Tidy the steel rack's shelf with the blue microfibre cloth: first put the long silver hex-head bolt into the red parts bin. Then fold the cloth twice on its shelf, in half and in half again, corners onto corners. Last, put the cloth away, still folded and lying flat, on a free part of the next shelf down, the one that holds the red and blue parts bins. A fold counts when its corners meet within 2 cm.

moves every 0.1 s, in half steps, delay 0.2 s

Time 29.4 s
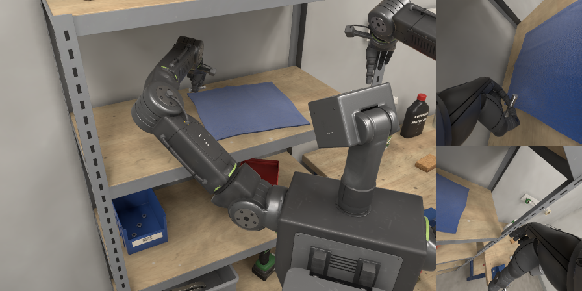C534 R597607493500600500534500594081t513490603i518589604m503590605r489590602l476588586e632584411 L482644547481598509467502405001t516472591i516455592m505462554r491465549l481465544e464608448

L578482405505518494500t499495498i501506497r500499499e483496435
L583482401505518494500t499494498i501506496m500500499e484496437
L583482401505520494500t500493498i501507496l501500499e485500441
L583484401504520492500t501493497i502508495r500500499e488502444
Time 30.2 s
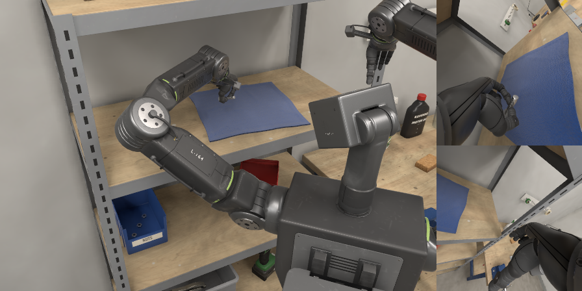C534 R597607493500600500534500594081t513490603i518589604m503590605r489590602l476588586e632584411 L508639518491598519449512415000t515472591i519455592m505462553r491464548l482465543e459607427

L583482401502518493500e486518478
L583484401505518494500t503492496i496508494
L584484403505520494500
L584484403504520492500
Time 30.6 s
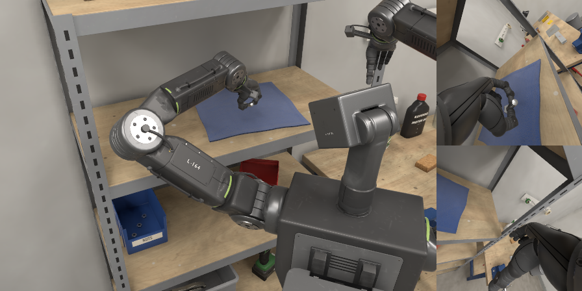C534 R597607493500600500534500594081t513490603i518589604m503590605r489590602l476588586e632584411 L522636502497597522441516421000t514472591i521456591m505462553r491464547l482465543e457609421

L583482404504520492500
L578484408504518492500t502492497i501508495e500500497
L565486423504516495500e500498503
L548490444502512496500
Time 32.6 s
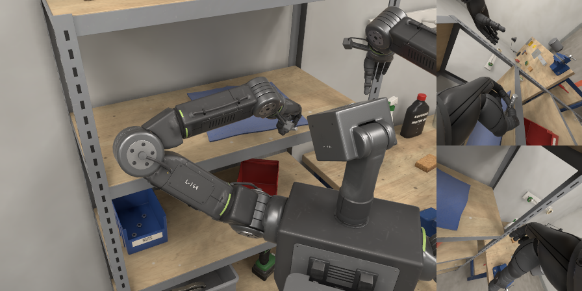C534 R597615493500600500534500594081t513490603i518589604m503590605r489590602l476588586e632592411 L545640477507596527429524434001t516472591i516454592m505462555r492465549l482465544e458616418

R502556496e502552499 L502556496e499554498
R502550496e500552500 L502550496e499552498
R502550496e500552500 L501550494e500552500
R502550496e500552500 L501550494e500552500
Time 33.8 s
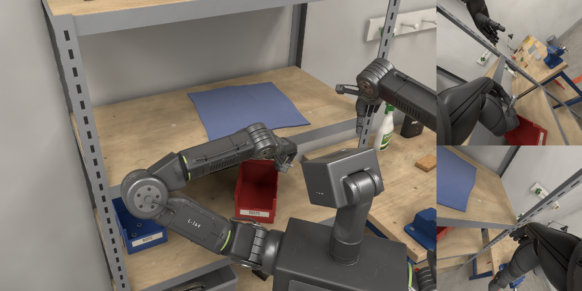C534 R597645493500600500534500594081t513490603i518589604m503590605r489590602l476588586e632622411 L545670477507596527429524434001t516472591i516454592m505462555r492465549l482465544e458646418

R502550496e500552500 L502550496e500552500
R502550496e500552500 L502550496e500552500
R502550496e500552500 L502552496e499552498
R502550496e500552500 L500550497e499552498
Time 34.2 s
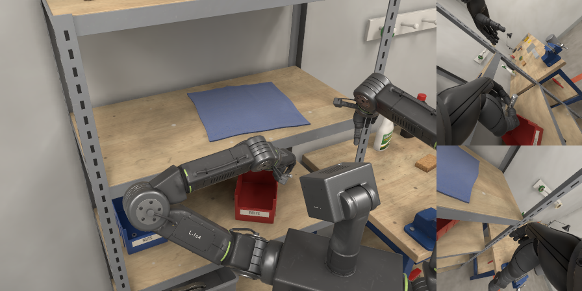C534 R597653493500600500534500594081t513490603i518589604m503590605r489590602l476588586e632629411 L545678477507596527429524434001t516472591i516454592m505462555r492465549l482465544e458653418

R502552496e500552500 L500552497e499552498
R502550496e500552500 L502548496e500552500
R502550496e500552500 L502550496e500554500
R502550496e500552500 L502550496e500554500
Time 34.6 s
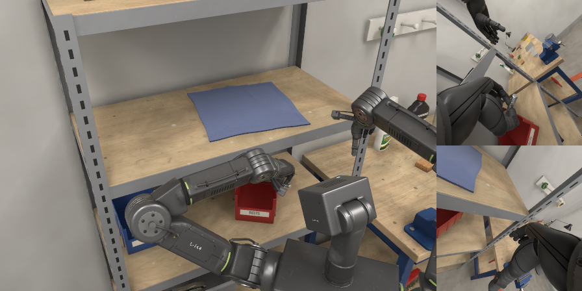C534 R597664493500600500534500594081t513490603i518589604m503590605r489590602l476588586e632641411 L545689477507596527429524434001t516472591i516454592m505462555r492465549l482465544e458665418

R500550497e500552500 L500550497e500554500
R500550497e500552500 L500550497e500552500
R500552497e500552500 L502550496e500552500
R502552496e500552500 L502552496e500552500
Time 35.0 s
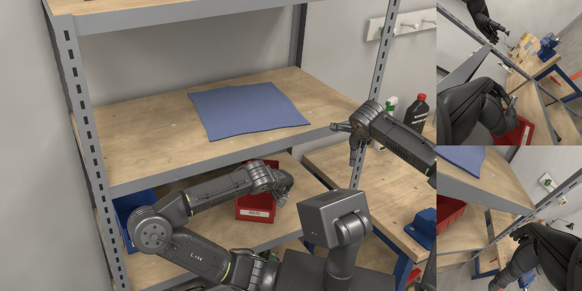C534 R597671493500600500534500594081t513490603i518589604m503590605r489590602l476588586e632647411 L545697477507596527429524434001t516472591i516454592m505462555r492465549l482465544e458672418

R502550496e500552500 L502550496e500552500
R502550496e500552500 L502550496e500552500
R502550496e500552500 L500550497e500552500
R502550496e500552500 L500550497e500552500
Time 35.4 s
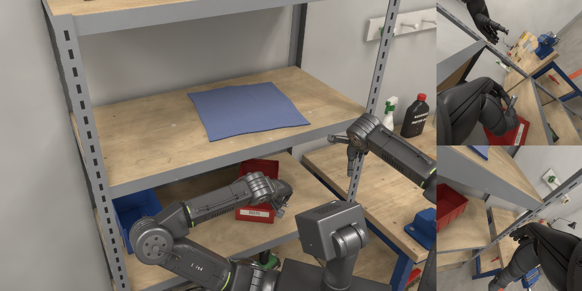C534 R597681493500600500534500594081t513490603i518589604m503590605r489590602l476588586e632657411 L545706477507596527429524434001t516472591i516454592m505462555r492465549l482465544e458681418

R502548496e500552500 L500548497e500552500
R500542497e496552501 L502542496e500550500
R500534497e496548501 L502534496e502546499
R500526497e496536501 L502524496e502534499
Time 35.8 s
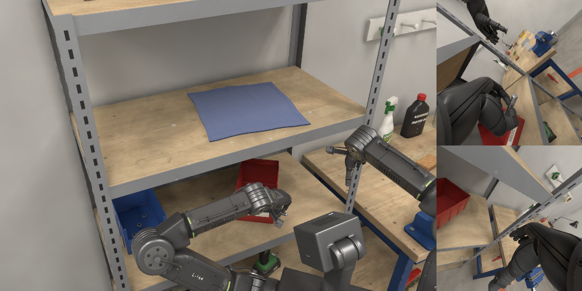C534 R597690493500600500534500594081t513490603i518589604m503590605r489590602l476588586e632668411 L545716477507596527429524434001t516472591i516454592m505462555r492465549l482465544e458692418

R501516494e500522500 L500516497e500522500
Re500508500
R502504496
hold
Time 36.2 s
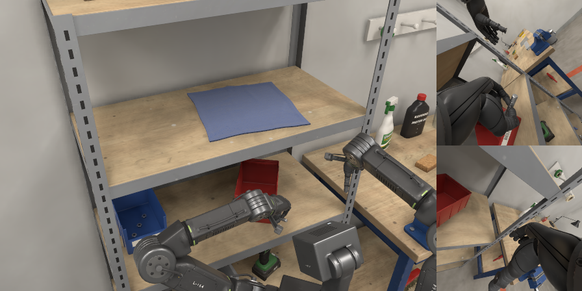C534 R597695493500600500534500594081t513490603i518589604m503590605r489590602l476588586e632673411 L545720477507596527429524434001t516472591i516454592m505462555r492465549l482465544e458697418

hold
hold
L502500499t500497499i501505497l500501501
L497504512500498497500
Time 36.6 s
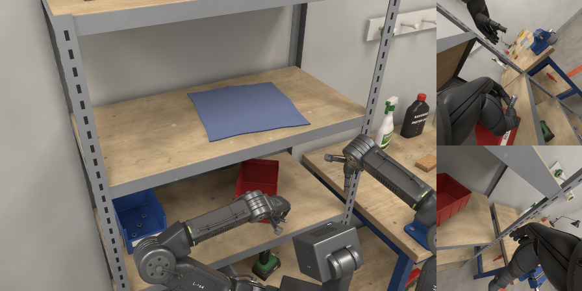C534 R597695493500600500534500594081t513490603i518589604m503590605r489590602l476588586e632673411 L545720477507596527429524434001t516472591i516454592m505462555r492465549l482465544e458697418

L490508533499496496500
L482516562500492493500
L473522586500490493500
L468526600500488493500t500495498i500505497
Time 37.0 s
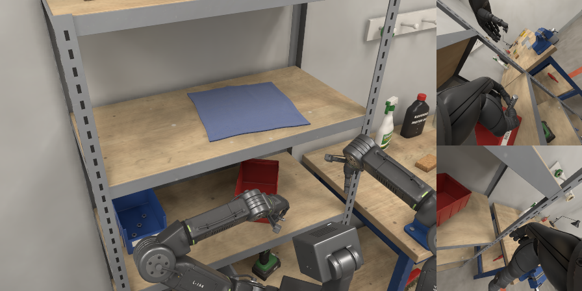C534 R597695493500600500534500594081t513490603i518589604m503590605r489590602l476588586e632673411 L543721482509596526431525432002t515473591i517455592m505462555r492465549l482466545e458697421

L467526605498486491500t500494498i500506497r500500499l501499499e502500539
L466528607500486490500t500493497i500507496m500500499r500499498e504498542
L467528608500486490500
L467528608501486492500t501492497i502508495m500500498l500499499
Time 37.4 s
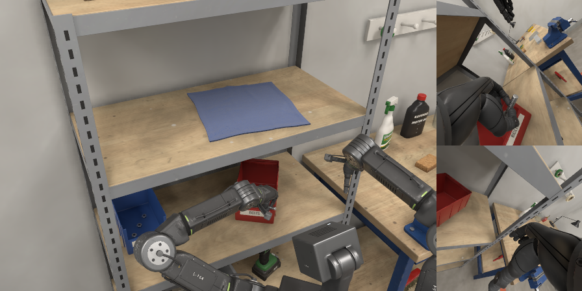C534 R597695493500600500534500594081t513490603i518589604m503590605r489590602l476588586e632673411 L538726501512596525438527427001t515472591i516455592m505462555r492465549l482465544e457698428

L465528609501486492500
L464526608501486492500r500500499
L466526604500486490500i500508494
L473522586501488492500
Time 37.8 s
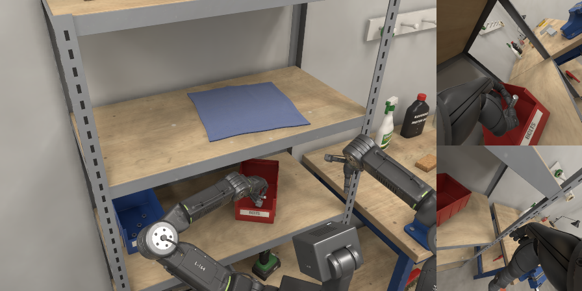C534 R597695493500600500534500594081t513490603i518589604m503590605r489590602l476588586e632672411 L531731520516595526445530422001t515472591i518455592m505462553r492464547l482465543e458699438

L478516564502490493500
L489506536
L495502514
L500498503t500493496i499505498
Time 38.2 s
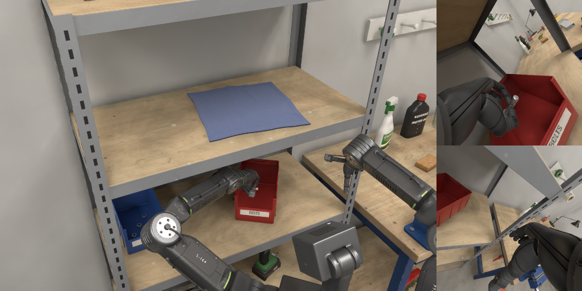C534 R597695493500600500534500594081t513490603i518589604m503590605r489590602l476588586e632672411 L527735533518595526451532419000t515471591i518457590m505462553r492464547l482465543e459701445

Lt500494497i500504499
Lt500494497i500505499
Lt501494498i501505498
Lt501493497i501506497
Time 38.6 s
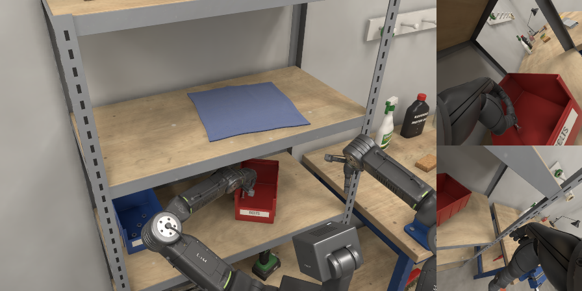C534 R597695493500600500534500594081t513490603i518589604m503590605r489590602l476588586e632672411 L527735533518594527451533419000t515468589i517459590m505462553r492464547l482465543e459700446

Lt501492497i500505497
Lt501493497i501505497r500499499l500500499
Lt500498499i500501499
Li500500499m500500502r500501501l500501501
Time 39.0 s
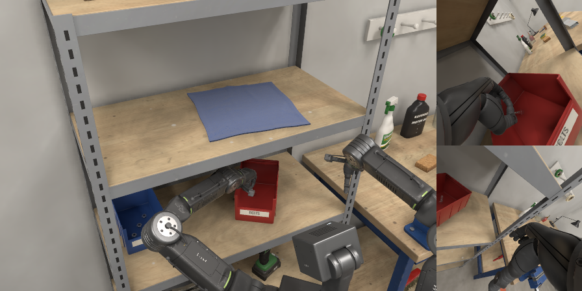C534 R597695493500600500534500594081t513490603i518589604m503590605r489590602l476588586e632672411 L527735533518594527451533419000t514467590i516459591m506462553r492464547l482465543e459700446

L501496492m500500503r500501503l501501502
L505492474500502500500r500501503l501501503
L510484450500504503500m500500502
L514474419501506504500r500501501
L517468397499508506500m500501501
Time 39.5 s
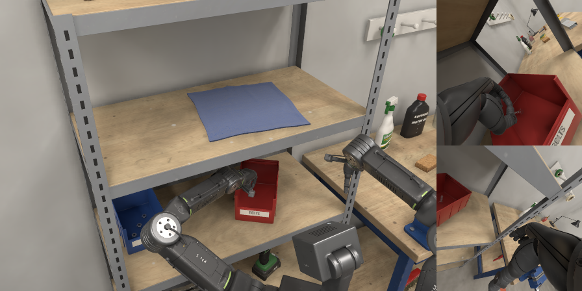C534 R597695493500600500534500594081t513490603i518589604m503590605r489590602l476588586e632672411 L528734530518594527451533419000t514468590i516458590m506463555r492465550l482466545e458701443

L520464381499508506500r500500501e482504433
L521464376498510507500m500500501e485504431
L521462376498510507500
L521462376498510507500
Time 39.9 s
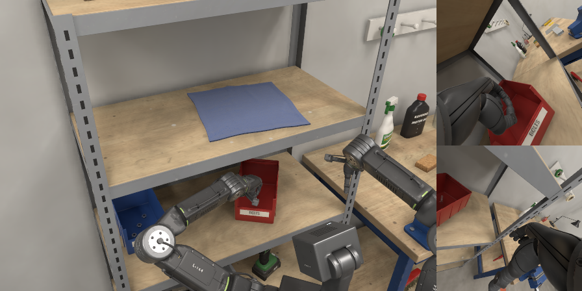C534 R597695493500600500534500594081t513490603i518589604m503590605r489590602l476588586e632672411 L531728511516595527446531422000t514468590i516458590m506463556r492465551l482466546e455701432

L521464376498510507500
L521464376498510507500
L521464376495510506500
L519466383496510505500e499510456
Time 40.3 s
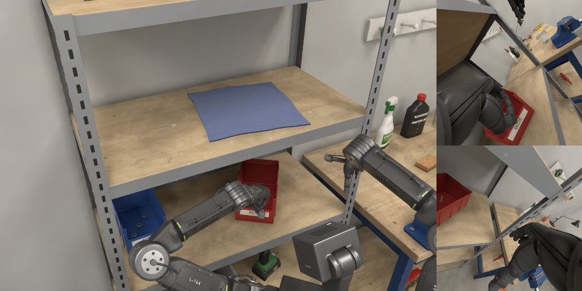C534 R597695493500600500534500594081t513490603i518589604m503590605r489590602l476588586e632673411 L534722490514596526441529425000t514468590i516458590m506463557r492465551l482466546e453703421

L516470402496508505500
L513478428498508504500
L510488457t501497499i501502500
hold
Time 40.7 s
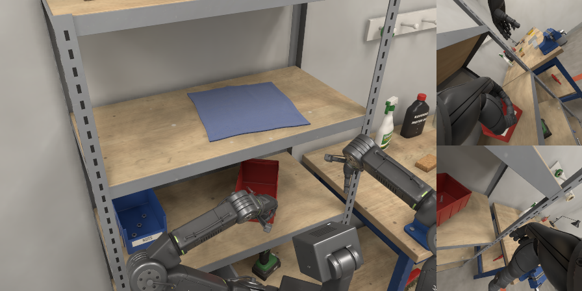C534 R597695493500600500534500594081t513490603i518589604m503590605r489590602l476588586e632673411 L537717473512596524437527427000t514468590i516458590m506463557r492465551l482466546e453705414

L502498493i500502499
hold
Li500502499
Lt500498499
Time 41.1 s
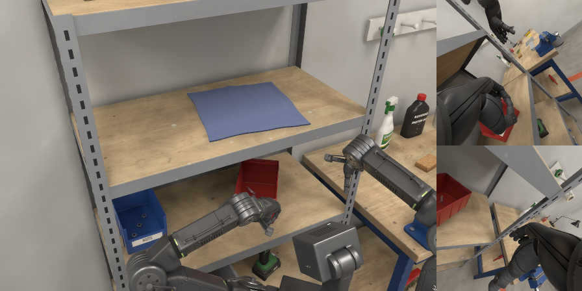C534 R597695493500600500534500594081t513490603i518589604m503590605r489590602l476588586e632673411 L537716471512596523435526428000t514467590i516458591m506463557r492465551l482466546e453705414

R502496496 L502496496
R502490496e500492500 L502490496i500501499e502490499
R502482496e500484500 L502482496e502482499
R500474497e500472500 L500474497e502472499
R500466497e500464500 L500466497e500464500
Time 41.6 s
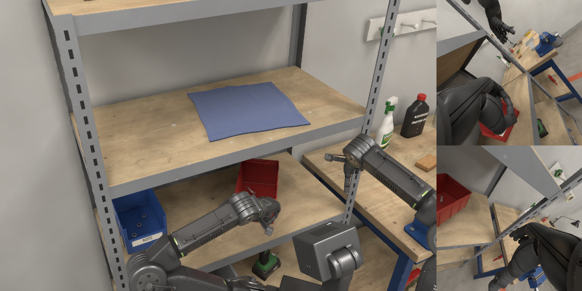C534 R597694493500600500534500594081t513490603i518589604m503590605r489590602l476588586e632671411 L537715471512596523435526428000t514467590i516458591m506463557r492465551l482466546e453704414

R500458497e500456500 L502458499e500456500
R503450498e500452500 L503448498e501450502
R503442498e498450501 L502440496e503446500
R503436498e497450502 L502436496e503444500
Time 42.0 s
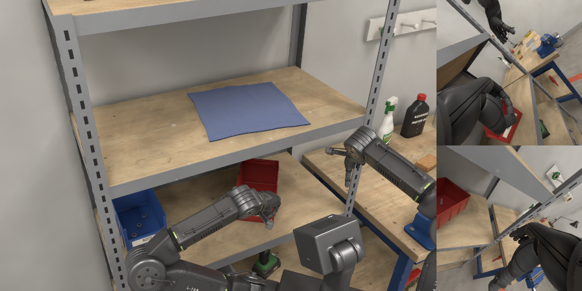C534 R597687493500600500534500594081t513490603i518589604m503590605r489590602l476588586e632664411 L537708471512596523435526428000t514467590i516458590m506463557r492465551l482466546e453697414

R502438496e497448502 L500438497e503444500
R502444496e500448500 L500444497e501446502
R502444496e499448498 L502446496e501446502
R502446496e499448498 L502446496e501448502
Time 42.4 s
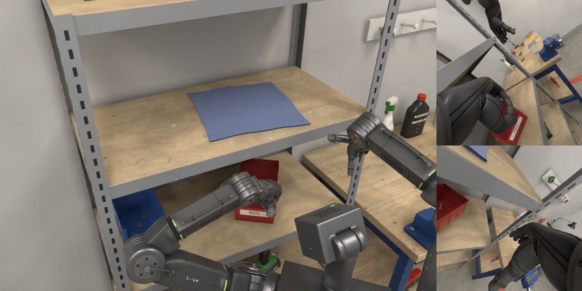C534 R597676493500600500534500594081t513490603i518589604m503590605r489590602l476588586e631655412 L537697471512596523435526428000t514467590i516458590m506463557r492465551l482466546e453687414

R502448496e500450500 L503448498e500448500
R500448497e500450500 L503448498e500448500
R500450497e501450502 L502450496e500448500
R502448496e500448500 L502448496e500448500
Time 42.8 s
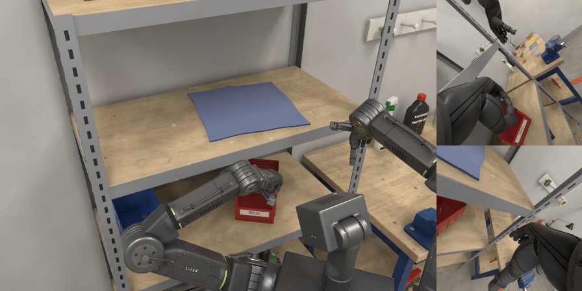C534 R597667493500600500534500594081t513490603i518589604m503590605r489590602l476588586e631646411 L537688471512596523435526428000t514467590i516458590m506463557r492465551l482466546e453678414

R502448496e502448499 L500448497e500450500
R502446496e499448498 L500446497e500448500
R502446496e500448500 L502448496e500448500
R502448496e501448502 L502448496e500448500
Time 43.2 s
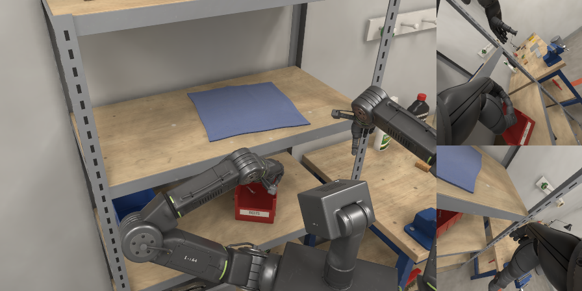C534 R597658493500600500534500594081t513490603i518589604m503590605r489590602l476588586e631637411 L537679471512596523435526428000t514467590i516458590m506463557r492465551l482466546e453669414

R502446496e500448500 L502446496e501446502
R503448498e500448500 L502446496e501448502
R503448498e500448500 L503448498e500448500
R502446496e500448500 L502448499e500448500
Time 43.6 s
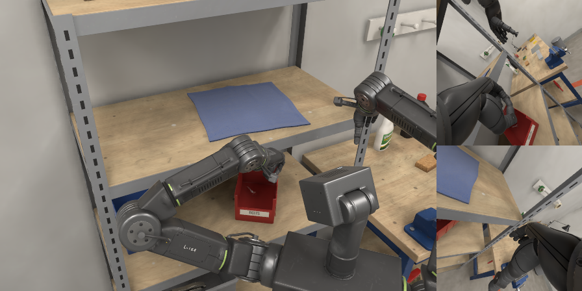C534 R597649493500600500534500594081t513490603i518589604m503590605r489590602l476588586e631628411 L537670471512596523435526428000t514467590i516458590m506463557r492465551l482466546e453660414

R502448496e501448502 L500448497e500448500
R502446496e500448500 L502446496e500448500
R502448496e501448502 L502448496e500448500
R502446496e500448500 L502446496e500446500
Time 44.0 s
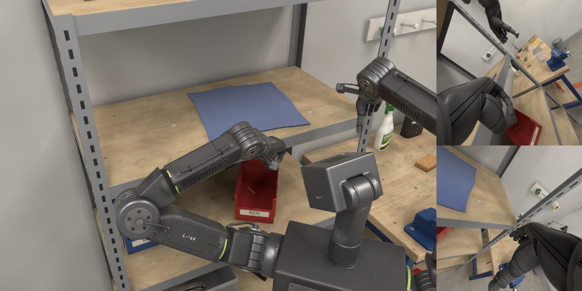C534 R597641493500600500534500594081t513490603i518589604m503590605r489590602l476588586e631621411 L537662471512596523435526428000t514467590i516458590m506463557r492465551l482466546e453653414

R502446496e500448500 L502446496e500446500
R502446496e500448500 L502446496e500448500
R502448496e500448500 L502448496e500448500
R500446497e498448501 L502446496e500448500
